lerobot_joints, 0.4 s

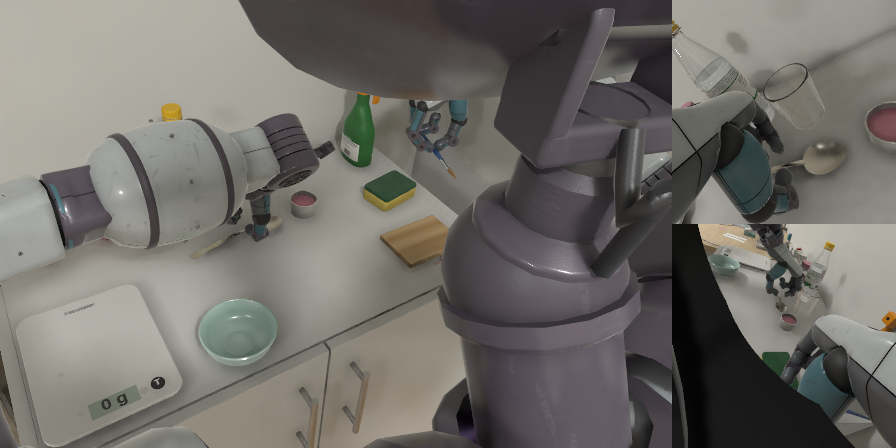R joints 72 58 -22 74 99 -99 -59, 691 -523 103, -19 8 -98, 35 94 1, 0, tips 24 45 134, 28 67 136, 9 54 83. L joints 106 13 -92 97 40 -95 102, 733 -131 21, 0 1 -100, -95 -31 0, 12, tips 24 -35 133, 26 -81 135, 8 -54 93. Torso joints 395. Camera 70 162 639, 62 -47 -64, -54 -83 8
{"right_j1.pos": 71.7, "right_j2.pos": 57.7, "right_j3.pos": -21.6, "right_j4.pos": 74.5, "right_j5.pos": 99.2, "right_j6.pos": -99.5, "right_j7.pos": -59.1, "right_grip.pos": 0, "right_thumb_x.pos": 24.1, "right_thumb_y.pos": 44.7, "right_thumb_z.pos": 133.6, "right_index_x.pos": 27.8, "right_index_y.pos": 66.9, "right_index_z.pos": 135.8, "right_middle_x.pos": 8.5, "right_middle_y.pos": 54.5, "right_middle_z.pos": 82.6, "left_j1.pos": 106.4, "left_j2.pos": 13.3, "left_j3.pos": -92.3, "left_j4.pos": 97.1, "left_j5.pos": 39.9, "left_j6.pos": -94.6, "left_j7.pos": 101.8, "left_grip.pos": 10, "left_thumb_x.pos": 24.0, "left_thumb_y.pos": -35.4, "left_thumb_z.pos": 133.3, "left_index_x.pos": 25.9, "left_index_y.pos": -81.0, "left_index_z.pos": 135.3, "left_middle_x.pos": 8.4, "left_middle_y.pos": -54.3, "left_middle_z.pos": 92.9, "t1.pos": 395.3}

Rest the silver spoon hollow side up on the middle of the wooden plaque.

{"right_j1.pos": 71.7, "right_j2.pos": 57.7, "right_j3.pos": -21.6, "right_j4.pos": 74.4, "right_j5.pos": 99.2, "right_j6.pos": -99.5, "right_j7.pos": -59.1, "right_grip.pos": 0, "right_thumb_x.pos": 24.3, "right_thumb_y.pos": 47.2, "right_thumb_z.pos": 132.6, "right_index_x.pos": 28.4, "right_index_y.pos": 63.1, "right_index_z.pos": 133.7, "right_middle_x.pos": 8.5, "right_middle_y.pos": 54.5, "right_middle_z.pos": 82.8, "left_j1.pos": 106.1, "left_j2.pos": 13.2, "left_j3.pos": -92.4, "left_j4.pos": 96.7, "left_j5.pos": 39.6, "left_j6.pos": -94.7, "left_j7.pos": 102.2, "left_grip.pos": 10, "left_thumb_x.pos": 23.9, "left_thumb_y.pos": -35.3, "left_thumb_z.pos": 133.3, "left_index_x.pos": 25.8, "left_index_y.pos": -80.7, "left_index_z.pos": 135.3, "left_middle_x.pos": 8.7, "left_middle_y.pos": -54.3, "left_middle_z.pos": 93.2, "t1.pos": 395.3}
